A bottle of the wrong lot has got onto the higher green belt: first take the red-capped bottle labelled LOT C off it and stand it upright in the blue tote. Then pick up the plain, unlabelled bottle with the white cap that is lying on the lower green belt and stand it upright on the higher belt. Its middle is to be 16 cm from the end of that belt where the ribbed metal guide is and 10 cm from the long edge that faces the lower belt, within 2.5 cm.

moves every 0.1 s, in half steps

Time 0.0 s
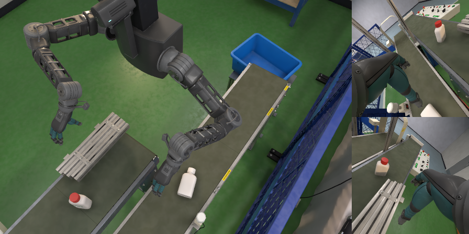C561 R378777380500600500440500420096t515488623i521606624m504606625r487607622e340729475 L483788331500600499560501580096t515512623i521394624m504394625r487393622e554788402

Lt500499500i500501500m500501500r500501500
L487500498t500489501i500512501m500512500r500512500
L469500496500504500500i500513501
L446498493500506500500t500486501i500513501m500512500r500512500
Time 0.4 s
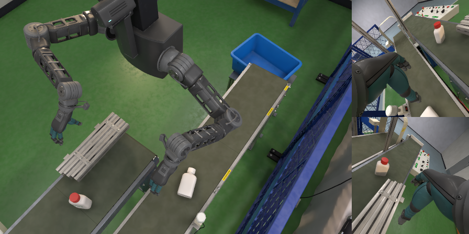C561 R378777380500600500440500420096t515488623i521606624m504606625r487607622e340728475 L479788331500600499562500579082t515502624i521406625m504404625r487404622e554786400

L430500489500508500500t500497500i500501500m500501500r500506500
L414498488500508500500t500487501i500506501m500503500r500506500
L404500486499508501500t500497500i500503500m500505500
L397498487499510501500t500485500i500507500m500505500
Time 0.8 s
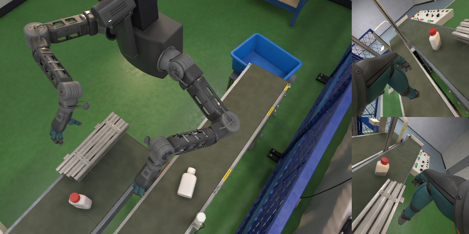C561 R379777380500600500440500420096t515488623i521606624m504606625r487607622e340728475 L462788328501600499565500576067t515493625i521412626m504410625r488411622e549778390

L391498487499512501500t500502499i500500499m500504500
L389498487500512500500t500491500i500504500m500503500
L389498487500510500500t500507500i500498500m500501500
L391498487499510501500t500505500
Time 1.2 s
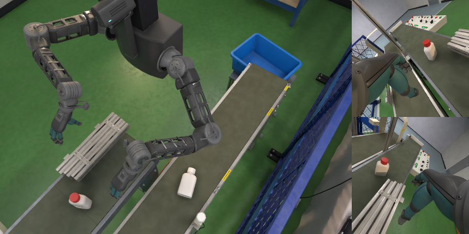C561 R378777380500600500440500420096t515488623i521606624m504606625r487607622e340728475 L440788325501600500571500570062t515490625i521414626m504412625r488411622e529782380

L391498487499510501500m500499500
L393500486499510501500
L391498487500510500500
L393500486500510500500
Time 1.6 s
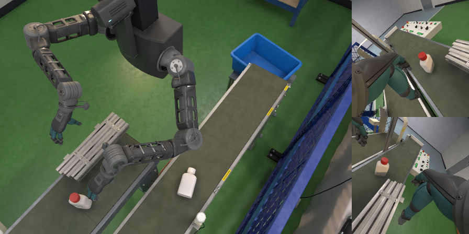C561 R378777380500600500440500420096t515488623i521606624m504606625r487607622e340728475 L418788322501600500576499565068t515495625i521412626m504412625r488411622e508783375

L393502486499510501500
L396508486499510501500
L400514487499510501500
L410518489499510501500
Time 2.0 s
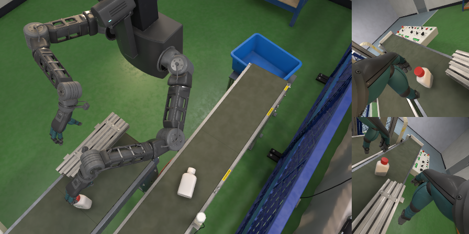C561 R378777380500600500440500420096t515488623i521606624m504606625r487607622e340728475 L397790319500600500580499560068t515495625i521412626m504412625r488411622e489779374

L422520491499508501500
L439518491499506501500
L458518493499504501500
L475512496
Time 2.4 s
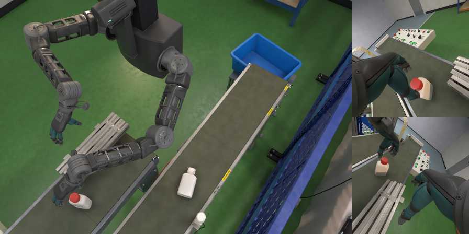C561 R378777380500600500440500420096t515488623i521606624m504606625r487607622e340728475 L386794317500600500583500556068t515495625i521412626m504412625r488411622e477776375

L490506498500502500500
hold
hold
L500500500
L501504499t500495500i500504500m500505500r500505500
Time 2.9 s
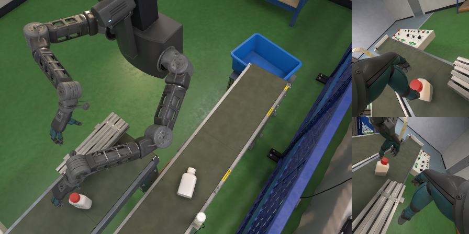C561 R378777380500600500440500420096t515488623i521606624m504606625r487607622e340729475 L385794317500600500583500556068t515495625i521412626m504412625r488411622e476776376

L503516494
L507534490
L510548490t500497500i500501500m500501500
L509554492t500490499i500505499m500503499
